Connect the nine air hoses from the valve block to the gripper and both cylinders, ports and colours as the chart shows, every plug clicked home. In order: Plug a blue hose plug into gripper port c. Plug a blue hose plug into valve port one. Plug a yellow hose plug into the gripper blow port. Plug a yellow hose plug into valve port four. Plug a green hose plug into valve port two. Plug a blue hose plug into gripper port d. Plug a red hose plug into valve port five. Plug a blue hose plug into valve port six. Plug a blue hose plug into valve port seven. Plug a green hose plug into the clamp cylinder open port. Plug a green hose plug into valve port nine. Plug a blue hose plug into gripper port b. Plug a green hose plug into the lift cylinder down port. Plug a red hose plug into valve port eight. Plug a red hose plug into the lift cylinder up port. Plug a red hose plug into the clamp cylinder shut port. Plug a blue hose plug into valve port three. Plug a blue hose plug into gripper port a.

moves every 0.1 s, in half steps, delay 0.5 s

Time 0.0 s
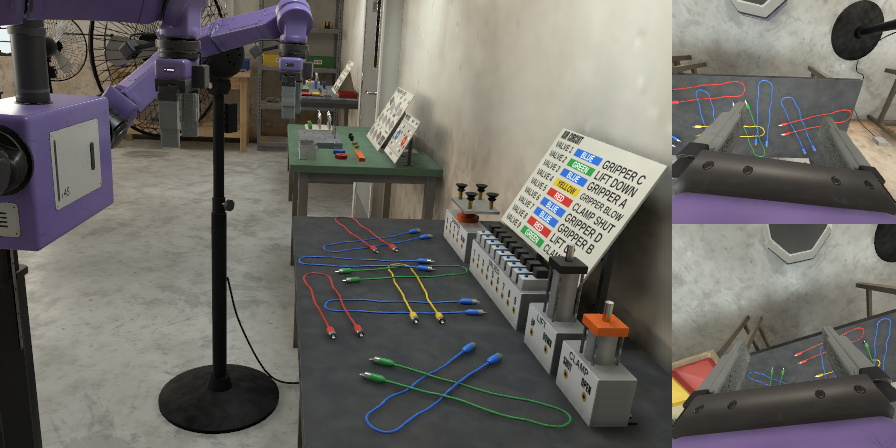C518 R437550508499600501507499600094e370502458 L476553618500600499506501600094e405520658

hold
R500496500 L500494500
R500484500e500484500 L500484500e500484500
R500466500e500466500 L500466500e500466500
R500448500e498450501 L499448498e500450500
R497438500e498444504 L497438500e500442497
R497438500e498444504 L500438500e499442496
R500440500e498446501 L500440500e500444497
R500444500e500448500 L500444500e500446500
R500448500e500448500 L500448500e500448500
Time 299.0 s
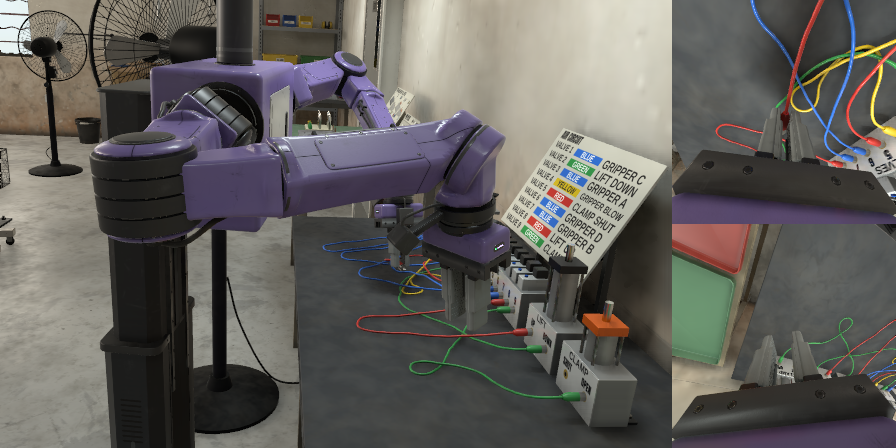C518 R545587425514598513436499577023e458539388 L540622561506596472596502527012e507529644

L505500486500496500500
L505498486
L504500489500496500500
hold
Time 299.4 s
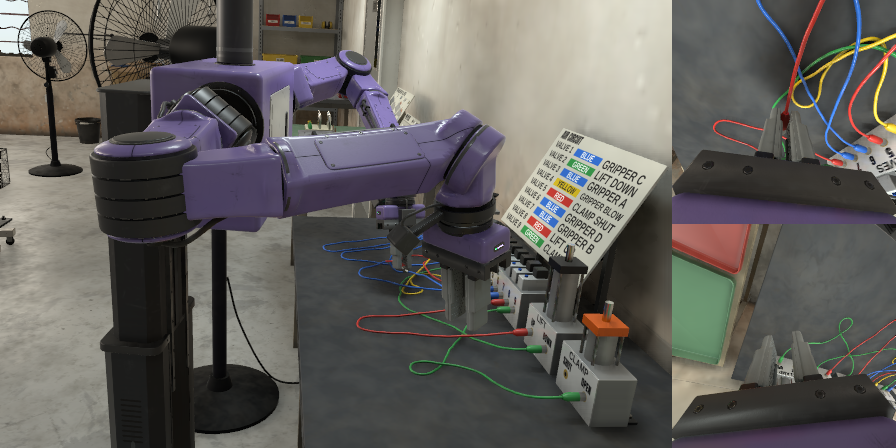C518 R545587425514598513436499577023e458539388 L540622559507596472596502529012e510528642

hold
hold
hold
B500500498
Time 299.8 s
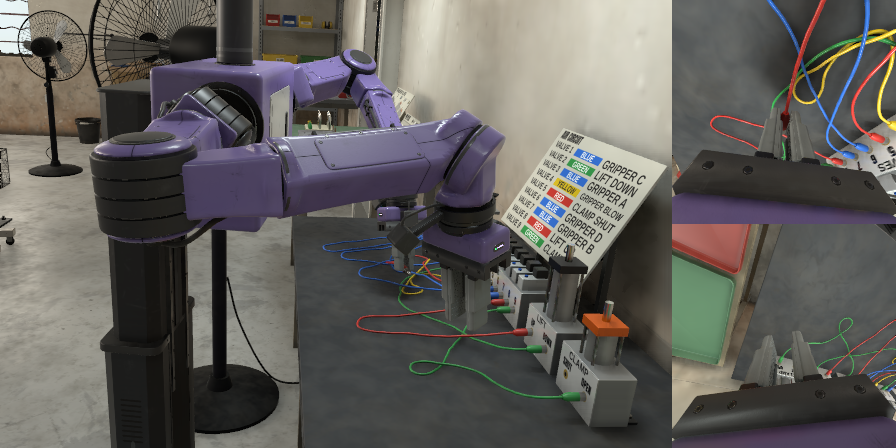C518 R545587425514598513436499577023e458539388 L541622556508596472595502532012e512527639

B500500496
B500500492
B500500489
B500500485
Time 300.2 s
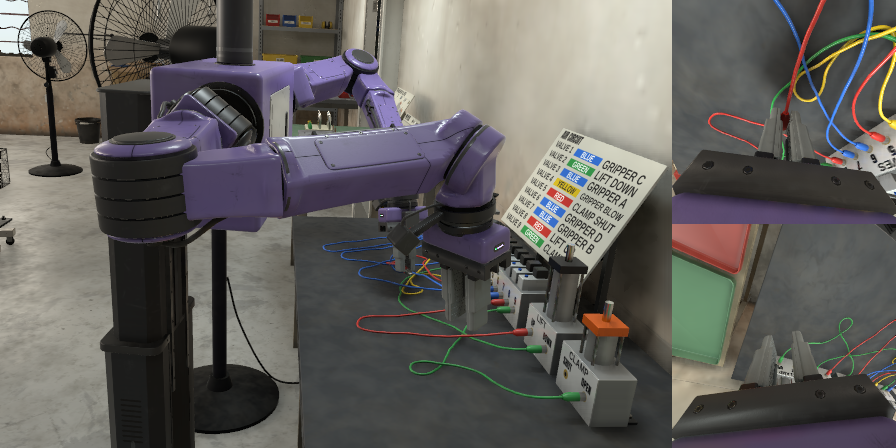C518 R545587425514598513436499577023e458539388 L542622555508596472594502533012e513527639

B500500483
B500500481
B500500480
L499498498 B500500478
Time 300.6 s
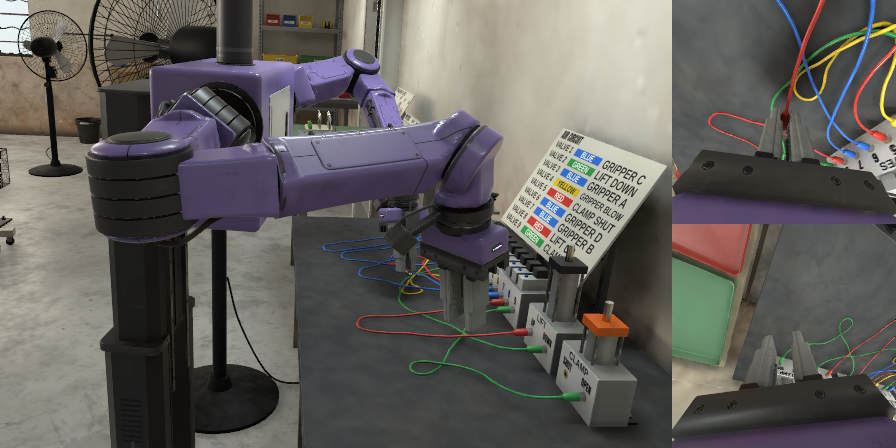C518 R544587424514598513437499578023e457539388 L542622554508596472595502532012e514527638

B500500477
R499500498 B500500476
L500500500 B500500476
B501500476
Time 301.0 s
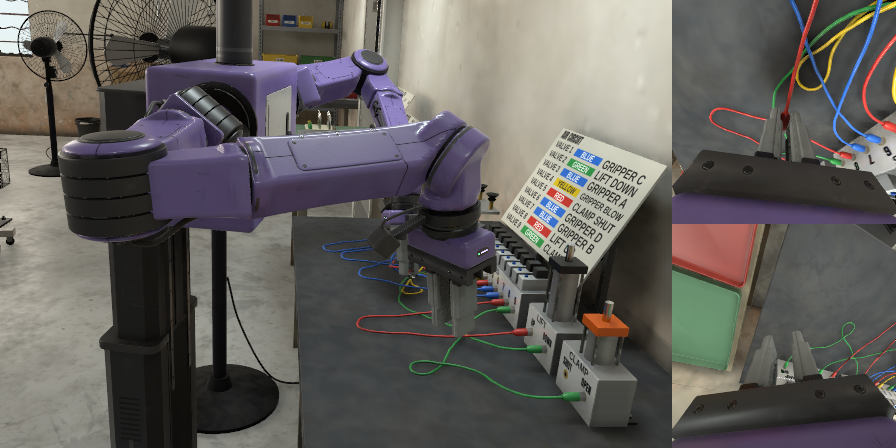C518 R539587420514598512441499580023e451539387 L543622550506596472596502527012e520527635

B501500477
B500500478
B500500480
B500500483
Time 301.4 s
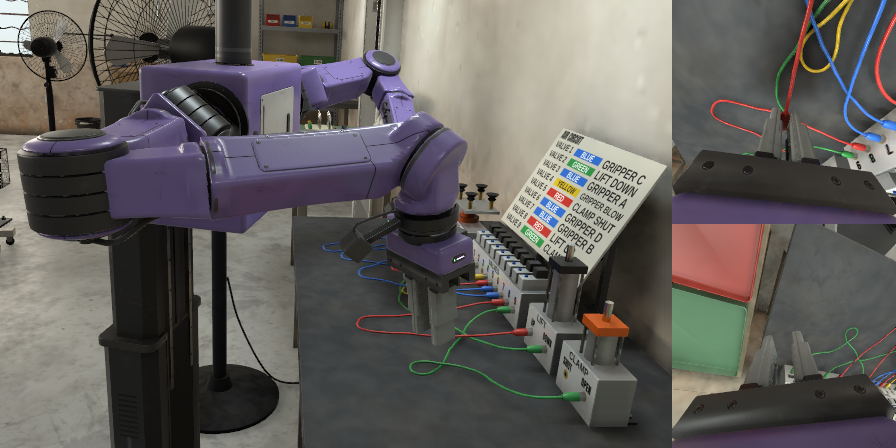C518 R532587414515598511446499584023e442539387 L545622543504596472598502521012e527527630

R500500503 B500500486
R501500502 B500500488
B501500491
B501500494
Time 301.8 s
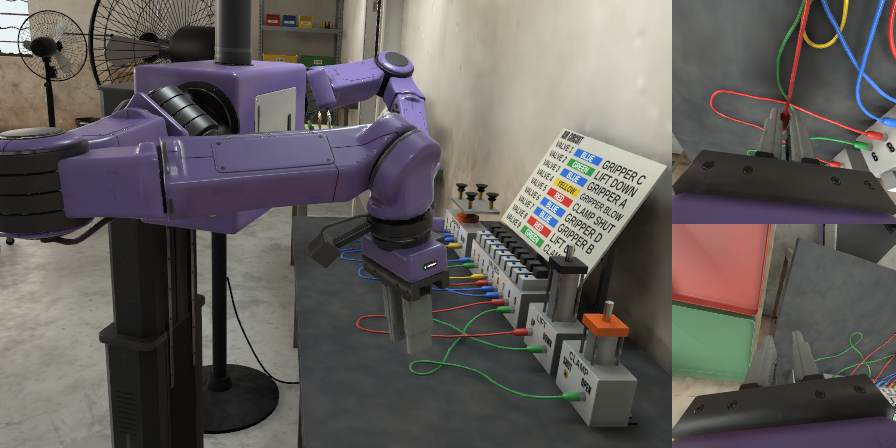C518 R525587408516598510452499588023e433539388 L546622536503596471599502514012e534527624

hold
hold
hold
hold
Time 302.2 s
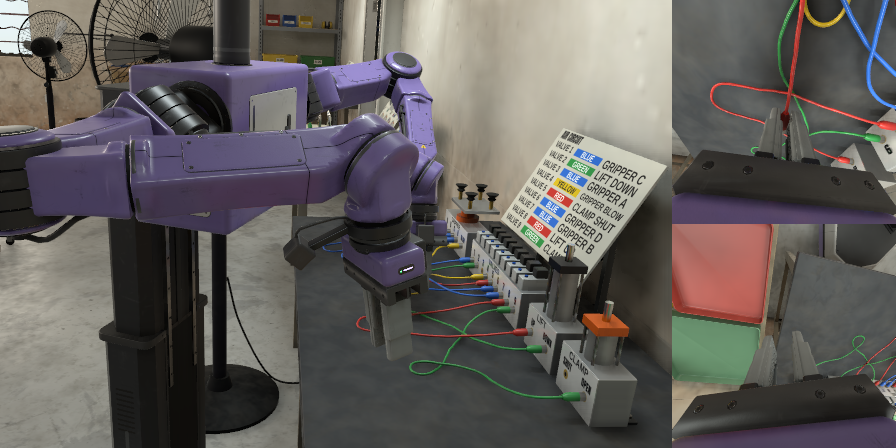C518 R519587405516598509456499590023e427539388 L546622532501596471599502510012e538527620

L502500496500498500500
L501500492500496500500
L502500486500494500500
L501498484500492500500
L501498484500492500500
